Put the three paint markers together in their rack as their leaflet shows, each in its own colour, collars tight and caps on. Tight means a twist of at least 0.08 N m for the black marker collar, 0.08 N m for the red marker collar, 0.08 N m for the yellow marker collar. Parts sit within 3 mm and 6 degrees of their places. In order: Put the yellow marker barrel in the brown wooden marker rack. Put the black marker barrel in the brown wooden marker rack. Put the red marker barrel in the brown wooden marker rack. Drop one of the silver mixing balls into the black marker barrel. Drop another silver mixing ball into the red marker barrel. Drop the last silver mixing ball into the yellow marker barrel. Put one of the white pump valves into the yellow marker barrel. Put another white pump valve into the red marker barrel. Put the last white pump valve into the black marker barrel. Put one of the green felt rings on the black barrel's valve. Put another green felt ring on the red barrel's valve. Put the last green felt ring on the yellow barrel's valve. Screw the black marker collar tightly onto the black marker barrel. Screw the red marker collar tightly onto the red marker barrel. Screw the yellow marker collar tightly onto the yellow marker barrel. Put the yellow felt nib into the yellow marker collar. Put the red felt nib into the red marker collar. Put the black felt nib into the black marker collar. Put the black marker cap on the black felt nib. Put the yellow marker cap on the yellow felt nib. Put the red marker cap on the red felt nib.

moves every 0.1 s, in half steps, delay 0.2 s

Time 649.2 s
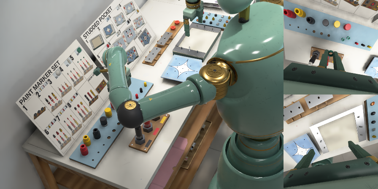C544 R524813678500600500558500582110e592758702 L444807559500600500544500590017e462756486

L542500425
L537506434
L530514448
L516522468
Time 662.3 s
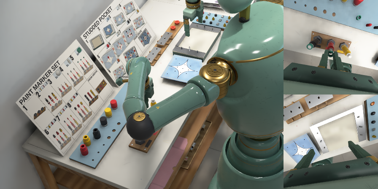C544 R524813678500600500558500582110e593758702 L464813552500600499544501590017e467757480

L502504501
L502504501
L501506498
L501506498
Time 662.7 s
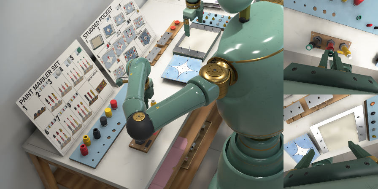C544 R524813678500600500558500582110e593758702 L464814552500600499544501590017e466757480

L501506498
L500506500
L500506500
L501506498
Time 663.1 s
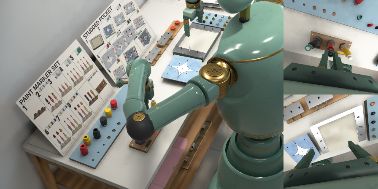C544 R524813678500600500558500582110e593758702 L464816552500600499544501590017e466758480

L503504499
L502502501
L500502500
hold
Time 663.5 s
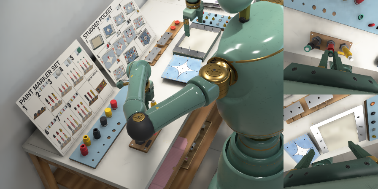C544 R524813678500600500558500582110e593758702 L464817552500600499544501590017e466758480

hold
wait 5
L501500498500500500515
L501500498500500500511
hold
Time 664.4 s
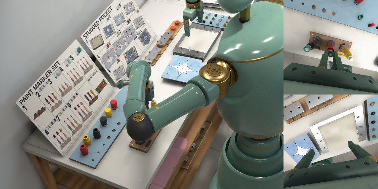C544 R524813678500600500558500582110e593758702 L464817552500600499544500590019e467758480

hold
hold
hold
L500492500
L499484502
